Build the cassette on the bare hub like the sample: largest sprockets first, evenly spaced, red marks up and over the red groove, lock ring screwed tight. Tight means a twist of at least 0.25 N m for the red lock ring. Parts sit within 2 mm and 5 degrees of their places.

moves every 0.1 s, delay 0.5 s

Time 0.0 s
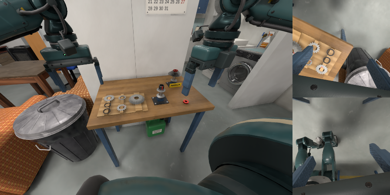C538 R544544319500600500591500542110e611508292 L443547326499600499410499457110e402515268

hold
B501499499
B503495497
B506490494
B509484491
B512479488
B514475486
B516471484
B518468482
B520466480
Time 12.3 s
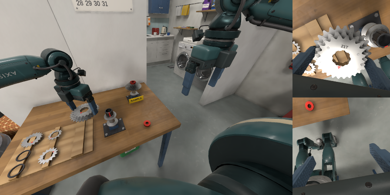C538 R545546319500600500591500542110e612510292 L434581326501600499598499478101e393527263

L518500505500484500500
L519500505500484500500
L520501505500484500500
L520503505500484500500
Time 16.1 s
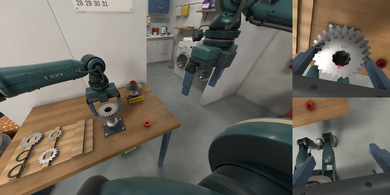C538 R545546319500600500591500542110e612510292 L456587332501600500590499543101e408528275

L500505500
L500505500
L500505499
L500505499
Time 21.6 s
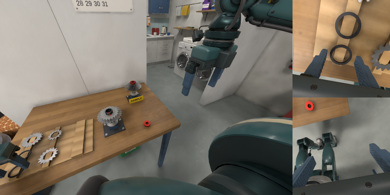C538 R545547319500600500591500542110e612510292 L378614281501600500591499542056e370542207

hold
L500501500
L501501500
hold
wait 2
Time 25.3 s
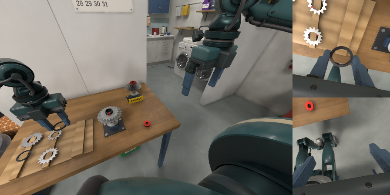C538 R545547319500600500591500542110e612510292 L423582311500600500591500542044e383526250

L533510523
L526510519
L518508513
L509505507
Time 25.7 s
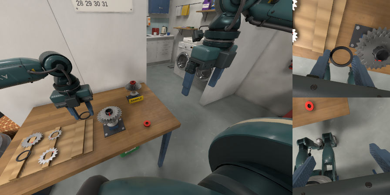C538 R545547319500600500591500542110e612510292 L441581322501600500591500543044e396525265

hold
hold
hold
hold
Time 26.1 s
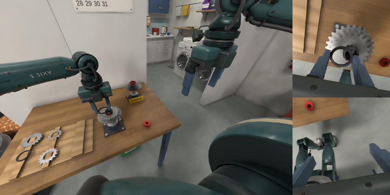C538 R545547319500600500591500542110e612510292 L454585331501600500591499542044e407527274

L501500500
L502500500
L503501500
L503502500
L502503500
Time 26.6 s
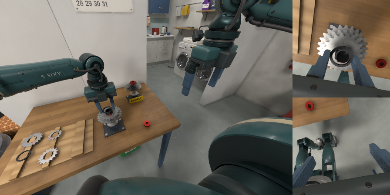C538 R545547319500600500591500542110e612510292 L455586332501600500591499542044e408527274

L501502499
hold
hold
hold
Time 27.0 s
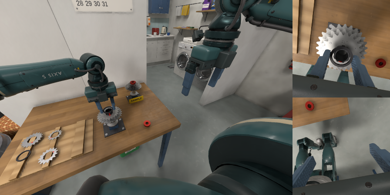C538 R545547319500600500591500542110e612510292 L456586332501600500590499543044e408528275

L500501501
hold
L499501501
L499501500
L499501500
hold
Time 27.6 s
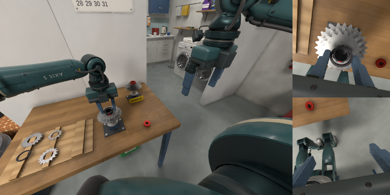C538 R545547319500600500591500542110e612510292 L457586332501600500591499543044e408528275

hold
hold
L500501500
L500502500
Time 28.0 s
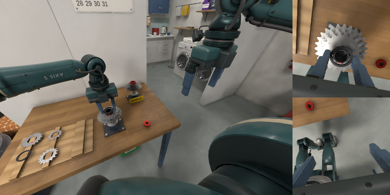C538 R545547319500600500591500542110e612510292 L456587332501600500591499542044e408528275

L500503500
L500503500
L501502499
hold
L500500500
hold
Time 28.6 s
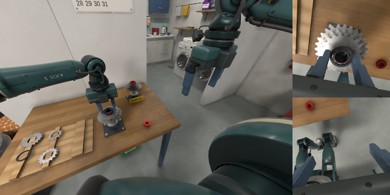C538 R545547319500600500591500542110e612510292 L456587332501600500591499542044e408528275

hold
L500501500
L500502500
L500503500
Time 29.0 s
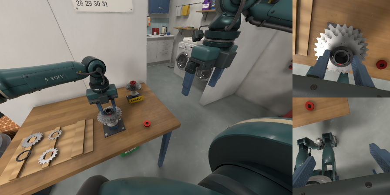C538 R545547319500600500591500542110e613510292 L456588332501600500591499543044e408529275

L500503500
L501503500
L501502501
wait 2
L500501500500500500540
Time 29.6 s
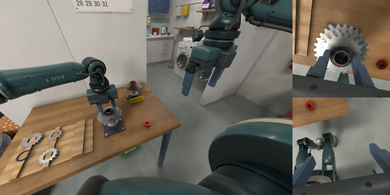C538 R545547319500600500591500542110e612510292 L456589332501600500591499542044e408529275

L500501500500500500540
L500500500500500500540
L500500500500500500534
hold
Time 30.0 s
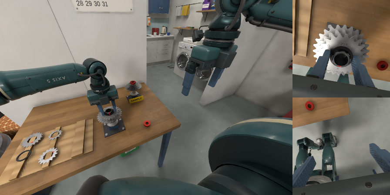C538 R545547319500600500591500542110e613510292 L456590333501600500591499543044e408530275

hold
hold
hold
hold
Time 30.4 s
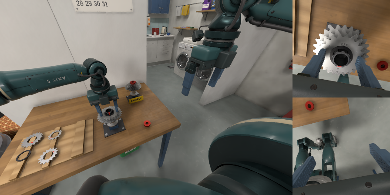C538 R545547319500600500591500542110e612510292 L456590332501600500591499542066e408530275

hold
L501491500
L500482500
L495479499
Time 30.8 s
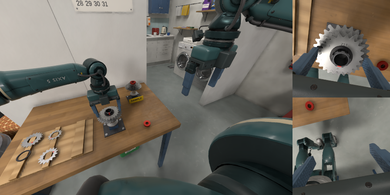C538 R545547319500600500591500542110e612510292 L456590332500600500591499543091e408530275

L487483496500499500500
L471490493500497500500
L457495490500495500500
L451499489500495500500
L454501489500496500500
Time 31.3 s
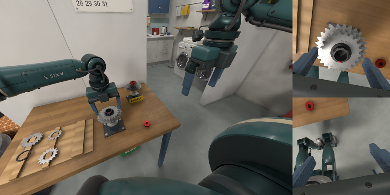C538 R545547319500600500591500542110e612510292 L456585332500600500591499542091e409528275

L456503489500496500500
L456504489500496500500e478501477
L456506489499496500500e480501477
L456507489500496500500
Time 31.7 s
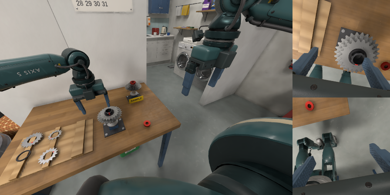C538 R545547319500600500591500542110e612510292 L443581329500600501588499547091e401526269

L456509489500496500500
L456510490500496500500
L457511492500496500500
L457513492500496500500
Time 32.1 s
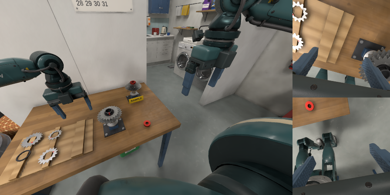C538 R545547319500600500591500542110e612510292 L422583324501600501585499552091e388527256

L458514491499496501500
L459514491500496501500
L461515492500496500500
L462516493500496500500
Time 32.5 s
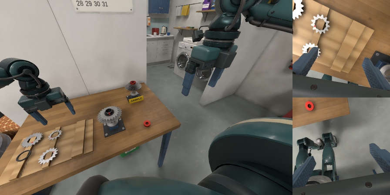C538 R545547319500600500591500542110e613510292 L405586320501600501582499557091e382529249

L465518494500496500500
L467522493500496500500
L470526494500497500500
L473528494500497501500
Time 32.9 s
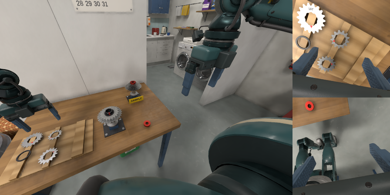C538 R545547319500600500591500542110e613510292 L386593316501600501578499562091e377534241

L479523496500497501500
L485516497
L493508499
hold
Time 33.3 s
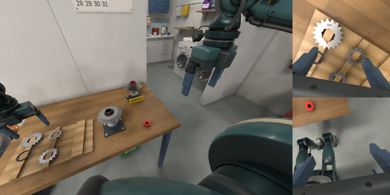C538 R545547319500600500591500542110e613510292 L372602313501600500575499566091e376539239

hold
L500502499
L499504499
L499507499
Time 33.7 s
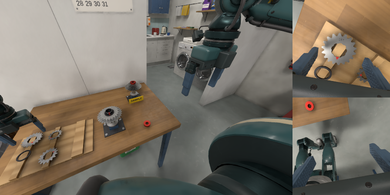C538 R545547319500600500591500542110e613510292 L365610312501600500573499568091e375542238

L498509499500499500500
L498509499
L498509499
L499507500e500499501
L500505500
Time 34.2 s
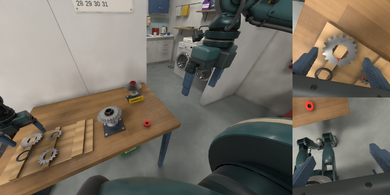C538 R545547319500600500591500542110e612510292 L365611312501600500573499568091e375542238

hold
hold
L500500500
hold
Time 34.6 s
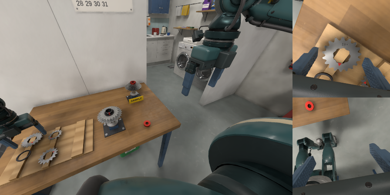C538 R545547319500600500591500542110e613510292 L364615311501600500573499569091e375544238

L500500500500500500460
L500500500500500500460
L500500500500500500460
L500500500500500500460
L500500500500500500490
L500500500500500500490
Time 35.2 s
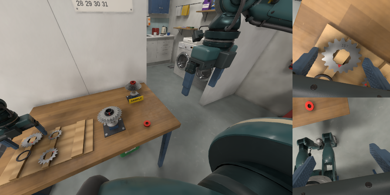C538 R545547319500600500591500542110e613510292 L364615311501600500573499569090e376543239

L500500500500500500490
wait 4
L500492500
L500484501
L503473502500501500500
L508466503500502500500
L517460504500504500500
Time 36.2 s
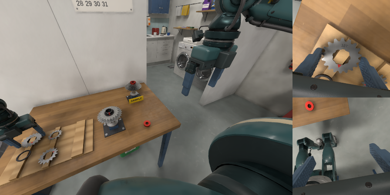C538 R545547319500600500591500542110e613510292 L364615311501600500573499569076e376543239

L526460505500506500500
L532465507500506500500
L534473508500506499500
L536482508500506499500
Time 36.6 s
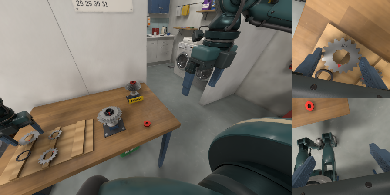C538 R545547319500600500591500542110e613510292 L365607312500600500573499568076e375539238

L537487508500505500500
L540490509499504500500
L543490510500504500500e510489516
L544491510500504500500
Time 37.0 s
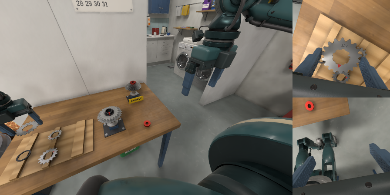C538 R545547319500600500591500542110e613510292 L376592314500600501578499562076e376533239

L544492510500504500500
L545493511500504499500
L545495511500503499500
L546496510500503500500
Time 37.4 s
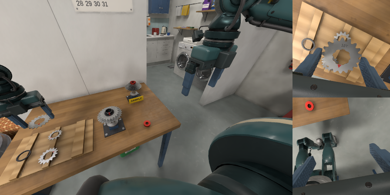C538 R545547319500600500591500542110e612510292 L392586318501600500583499556076e380530245

L546497510500503500500
L546497510500503500500
L546497511500503499500
L545497510500503499500
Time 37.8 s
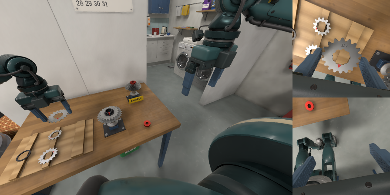C538 R545547319500600500591500542110e612510292 L411583322501600500586499552076e385527253

L544499509500503500500
L542505508501503500500
L538510508501503500500
L529511506
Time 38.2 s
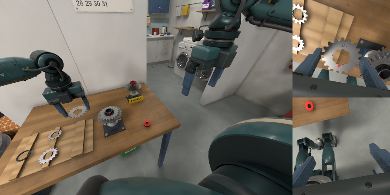C538 R545547319500600500591500542110e612510292 L428582326500600500587500548076e392526261

L520508504500501500500
L510504502
hold
hold
